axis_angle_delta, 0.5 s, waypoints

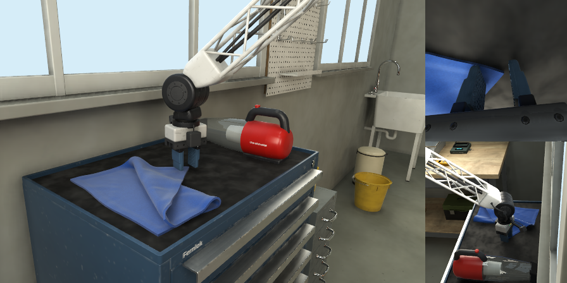R 717 181 978, 0 0 -100, -30 -95 0, 34. Camera 191 769 1267, 58 -77 -28, -79 -61 3

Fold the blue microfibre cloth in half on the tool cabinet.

position: 0.2 0.7 -0.3; rotation: 0.33 -0.94 -0.12 0.1; gripper: 0.5
